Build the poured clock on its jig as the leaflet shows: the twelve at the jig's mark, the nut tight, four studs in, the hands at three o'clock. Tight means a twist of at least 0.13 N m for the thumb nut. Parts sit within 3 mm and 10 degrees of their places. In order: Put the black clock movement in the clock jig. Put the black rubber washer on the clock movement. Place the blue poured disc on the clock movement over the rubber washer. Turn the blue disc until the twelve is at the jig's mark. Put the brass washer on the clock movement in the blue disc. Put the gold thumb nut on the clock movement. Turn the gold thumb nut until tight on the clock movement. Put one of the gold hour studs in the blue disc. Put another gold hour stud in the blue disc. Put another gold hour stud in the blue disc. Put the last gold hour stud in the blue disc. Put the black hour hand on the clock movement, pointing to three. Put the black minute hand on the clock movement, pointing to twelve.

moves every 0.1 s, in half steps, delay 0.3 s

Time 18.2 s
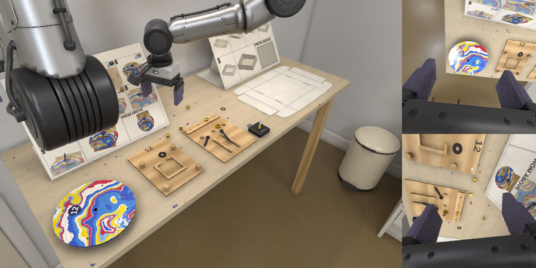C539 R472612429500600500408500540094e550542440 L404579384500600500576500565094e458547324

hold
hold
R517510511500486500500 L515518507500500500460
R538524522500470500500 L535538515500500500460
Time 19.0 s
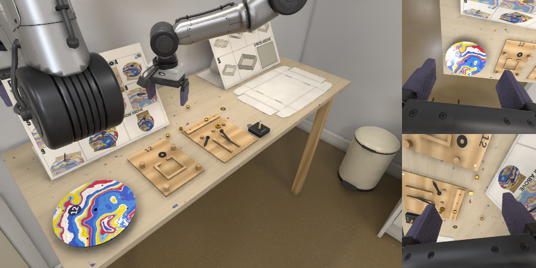C539 R479616433500600500402500522094e554540448 L410586386500600499576501565089e463546324

R584550550500432500500e516472596 L574572533502498499463
R583550547499432498500e509472584 L576574534
R579546548499436498500e504474575 L576574534
R572542546498440501500 L576572534500498500500
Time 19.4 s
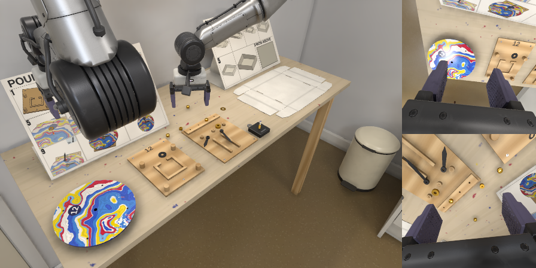C539 R496626443500600501403500474094e559535469 L425601393500600500575500566053e472544327

R559534538498452501500 L578574533
R544522527500466500500 L579576535
R521512511500482500500 L577576536
R508504504 L573574537502498499500
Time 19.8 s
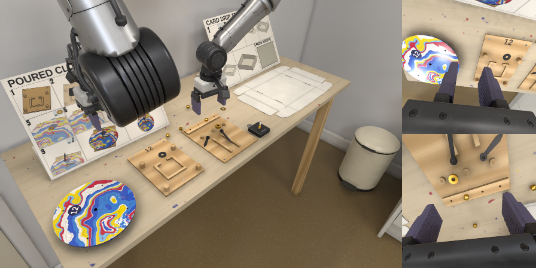C539 R512635453500600500424500435094e559530482 L443618401500600499574501567034e479543333

L573572537
L571572536
L570572534500498500500e480516545
L565570527e464522541
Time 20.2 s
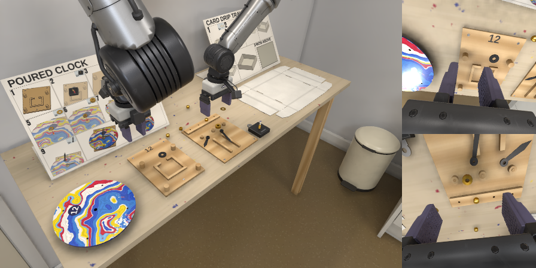C539 R514636454500600500428500431094e559529484 L456632407500600500573500568034e482543342

L547560517e458522530
L529542511e464518524
L511522507e476512511
L503508501e491504503
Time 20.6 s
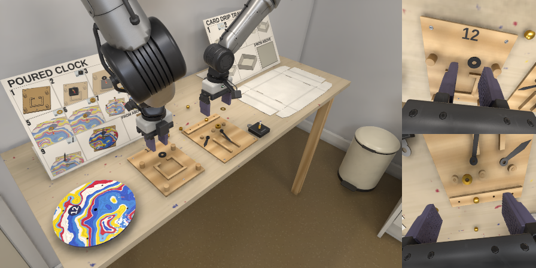C539 R514636454500600500427500431094e559529484 L469646413500600500573501568034e476547352

hold
hold
L497508497
L495518493
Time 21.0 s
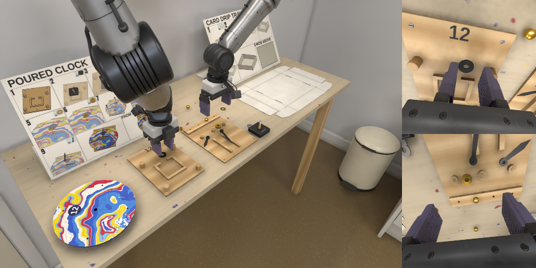C539 R514636454500600500427500431094e559529484 L471649414500600500573500569034e473548353

L495522493500498500500
L499520496
L500516500
L501512502
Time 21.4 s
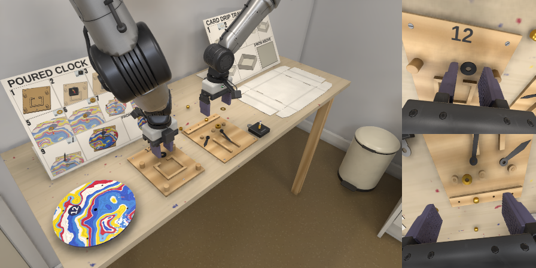C539 R514636454500600500427500431094e559529484 L470652413500600500572500569034e472549354

hold
hold
hold
L501502502500500500466
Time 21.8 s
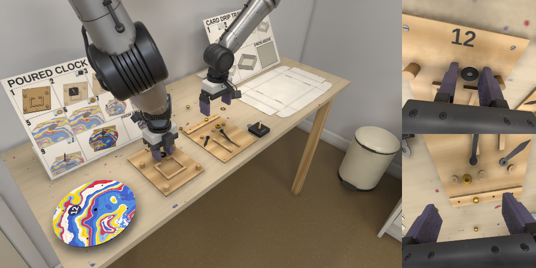C539 R514636454500600500427500431094e559529484 L470654413500600500572500569034e471549356

hold
hold
hold
L500504500
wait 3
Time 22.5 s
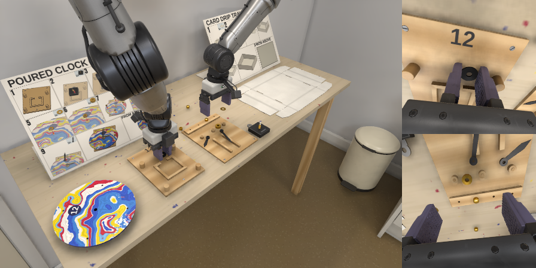C539 R514636454500600500427500431094e559529484 L470654413500600500572500569023e471549356

R522500496500500500478 L496482495500504500500
R546500492 L488462490500506500500
R576500487 L471452468500512500500
R591502486 L449458446500518500500
R603504484e538468486 L432466431500522500500
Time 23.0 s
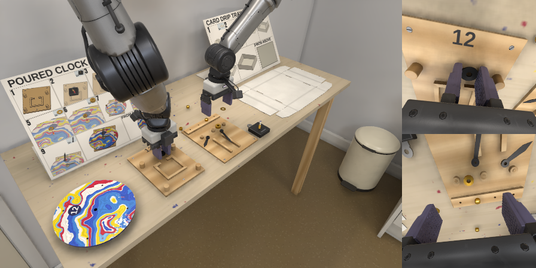C539 R518636453500600500427500431093e561528484 L469650412500600500574500568023e472549352

R606506483500502500500e536470481 L427474428500522500500
R603510486e533476473 L425480427500522500500
R592516484e528484466 L423482428500524500500
R567522486 L424484425500524500500
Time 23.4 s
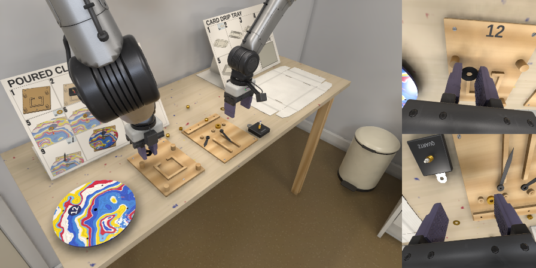C539 R541637450500600500427500432072e569521481 L456642399500600500583500555023e468548335

R540524492 L423486428500522500500
R517516500 L422488430500522500500
L420488431500522500500e426482437
L426488431500522500500e427476439
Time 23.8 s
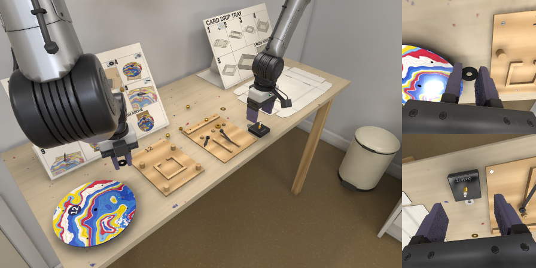C539 R553641448500600500427500432072e573520475 L442640385500600500590500543023e456546320

L434488435500520500500
L449490446500516500500
L463492462500510500500
R500500500 L481494482500506500500
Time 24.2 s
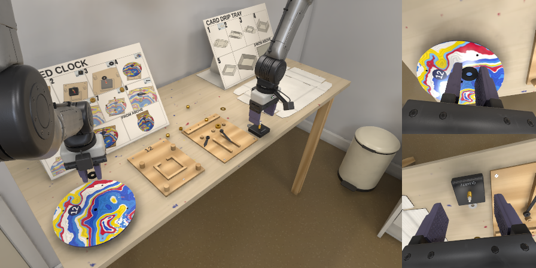C539 R553642448500600500427500432072e573520474 L426637370500600500596500527023e442542308

hold
L500500500
hold
R500502500
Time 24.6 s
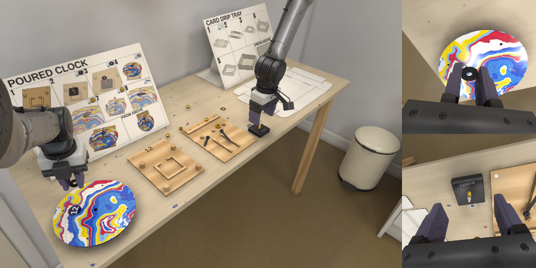C539 R553642448500600500427500432072e573520474 L422636366500600500597500523023e437539303

R500514500
R499528498500502500500
R499538498
R499538498
R500534500
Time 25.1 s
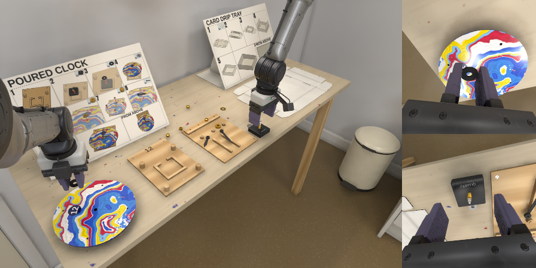C539 R553645448500600500426500432072e571522472 L422636366500600500597500523023e437540304

R500528500
R499522498
R500516500
R500508500
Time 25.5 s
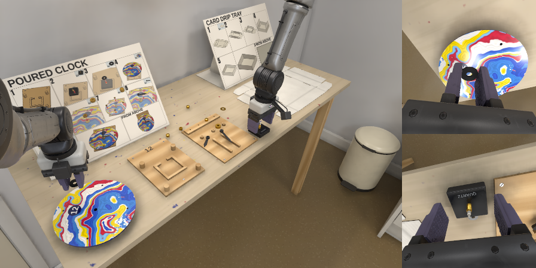C539 R553652447500600500426500433072e568527468 L422636366500600500597500523023e437540304

hold
hold
R500500500500500500460
R500500500500500500460
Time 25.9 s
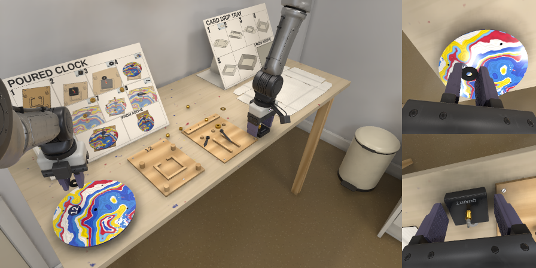C539 R553654447500600500426500433072e566529467 L422636366500600500597500523023e437540304

R500500500500500500460
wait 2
R500500500500500500460
R500500500500500500460
R500500500500500500490
R500500500500500500490
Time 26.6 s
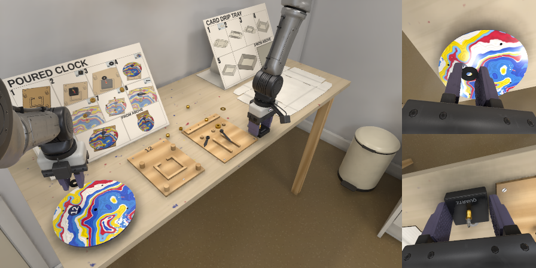C539 R553654447500600500426500433056e566529467 L422636366500600500597500523023e437540304

R500500500500500500490
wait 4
R494480496
R483462489
R460454472e512484521
R434462458
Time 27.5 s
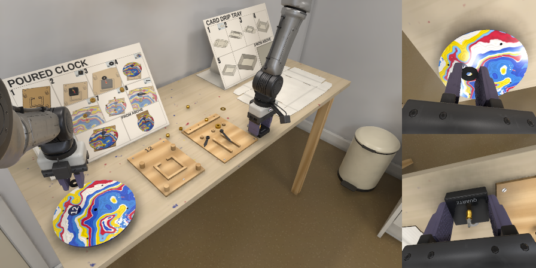C539 R552651447500600500426500433055e567528467 L422636366500600500597500523023e437540304

R412468445
R411474441500498500500
R410480439
R408484440e470534470
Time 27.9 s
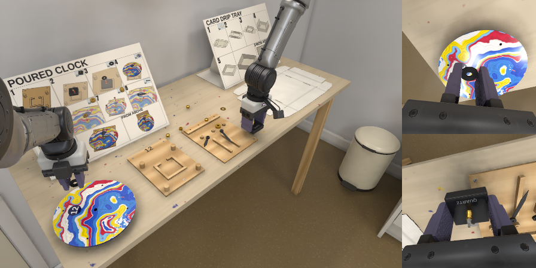C539 R541644440500600500426500433055e568527469 L422636366500600500597500523023e437540304

R406488440e464538466
R407490442e460538461
R408492440e458538454
R408492440e453538451
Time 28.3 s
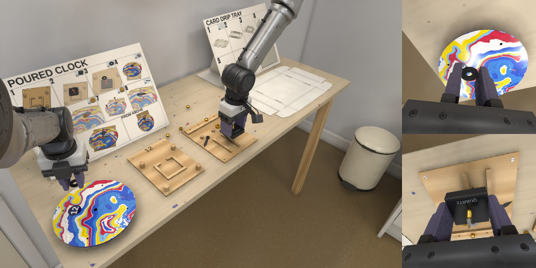C539 R522641427500600500427500432055e562533463 L422636366500600500597500523023e437540304

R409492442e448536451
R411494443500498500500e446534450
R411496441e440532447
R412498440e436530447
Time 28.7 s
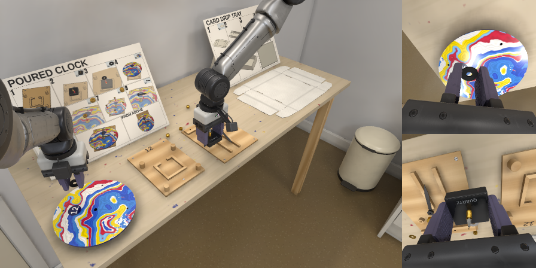C539 R503639415500600500427500432055e553540454 L422636366500600500597500523023e437540304

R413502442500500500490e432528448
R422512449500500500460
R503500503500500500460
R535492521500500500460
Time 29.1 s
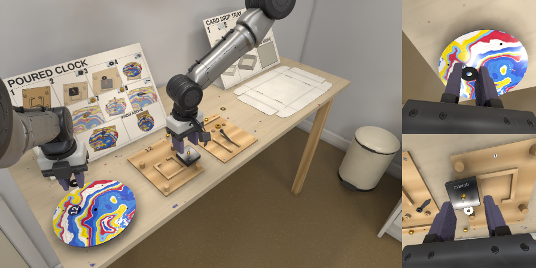C539 R483639402500600501427500431045e540547443 L422636366500600500597500523023e437540304

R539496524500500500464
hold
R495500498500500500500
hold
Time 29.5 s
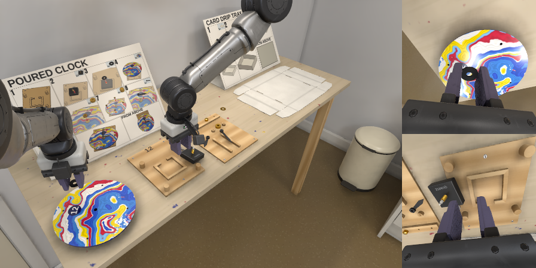C539 R486639404500600501427500431018e541547443 L423636367500600500597499523023e438540304

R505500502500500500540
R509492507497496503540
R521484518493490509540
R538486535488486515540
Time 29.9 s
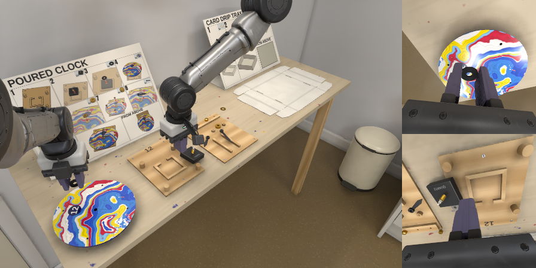C539 R486639403500600500427500431000e541546443 L422636366500600500597500523023e437540303

R554500550485482518540e548474587
R549514546485482518540
R531524533488486515540
R513520512493492509540
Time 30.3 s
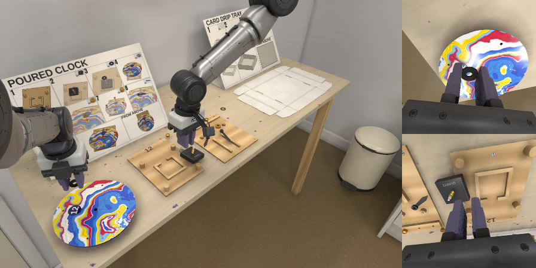C539 R493637409491599493434489425021e549543454 L422636366500600500597500523023e437540303

R503508503498496505533
R500500500
R500500500
hold
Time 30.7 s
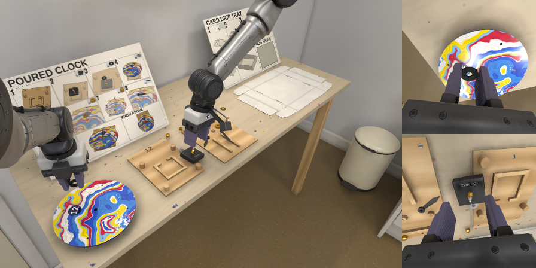C539 R497640414484598486441480422057e551541461 L422636366500600500597500523023e437540304

hold
R497510497
R494524496500502500500
R492534495
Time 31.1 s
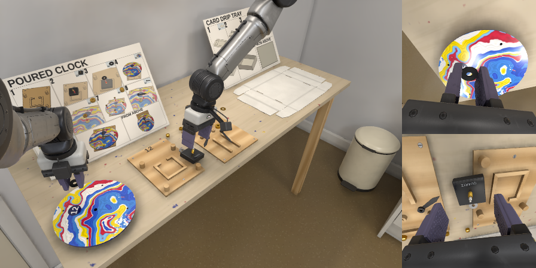C539 R497640414484598487441480422072e551541461 L422636366500600500597500523023e437540304

R494538496
R494536494
R494530496
R492524496
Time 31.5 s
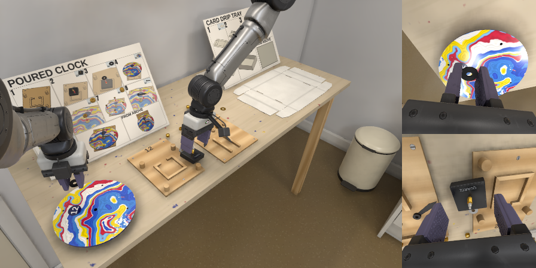C539 R496647413484598487440480422072e547544457 L422636366500600500597500523023e437540304

R496518499
R497510497
R501504497
hold
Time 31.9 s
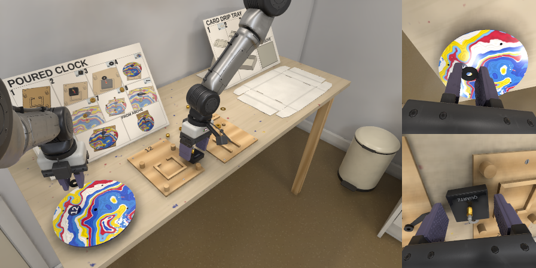C539 R494652412484598487440480422072e543546455 L422636366500600500597500523023e437540304

R503500501499500498460
R500500500499500498460
R500500500500500500460
R500500500
R502500499500500500460
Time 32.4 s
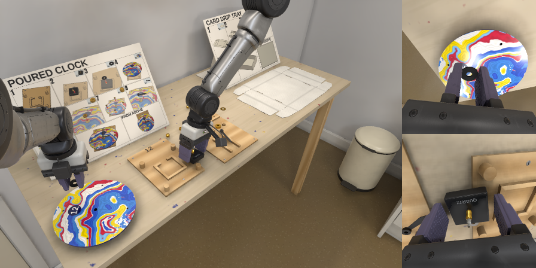C539 R494652412485598486440480422072e543546455 L422636366500600500597500523023e437540304

R501500502500500500460
R500500500500500500490
R500500500500500500490
R500500500500500500490
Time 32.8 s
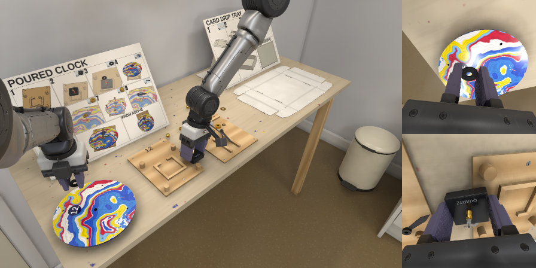C539 R494652412485598486440480422055e543546454 L422636366500600500597500523023e437540304

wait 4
R496478495501502497500
R487454488504506494500e516492503
R465438468509510488500
R442440451513514483500
R426456437515518482500
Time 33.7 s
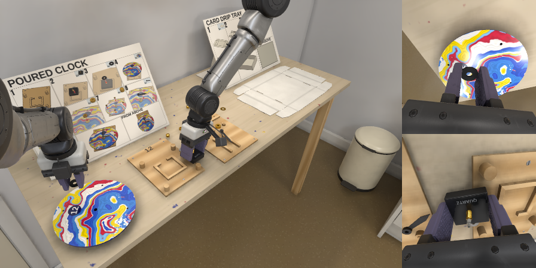C539 R494650411486598487439481423055e544545455 L422636366500600500597500523023e437540304

R430480440515518482500
R457510463510512488500
R483526487506504494500
R501526502
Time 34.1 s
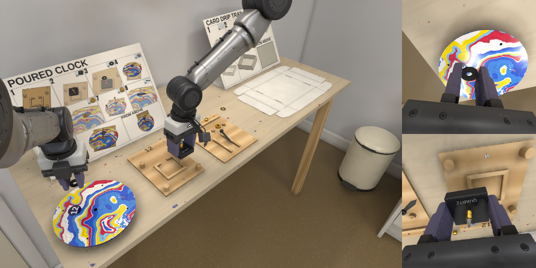C539 R483639402496600497430495429055e538548441 L422636366500600500597500523023e437540304

R501512502500500500500
R497504499
hold
R500500500
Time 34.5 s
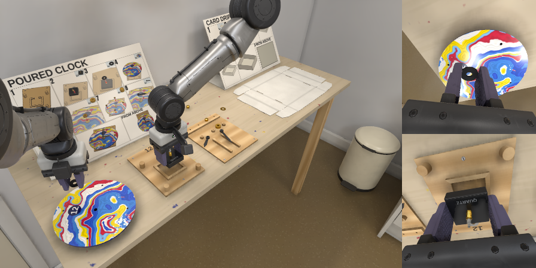C539 R479643399500600501428501431055e532549437 L422636366500600500597500523023e437540304

hold
hold
R498504501
R496508501
R496510501
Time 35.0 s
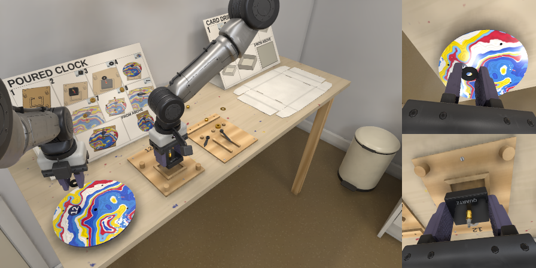C539 R479644399500600501428501431055e532549437 L422636366500600500597500523023e437540304

R498510501
R500512500
R500512500
R498512501
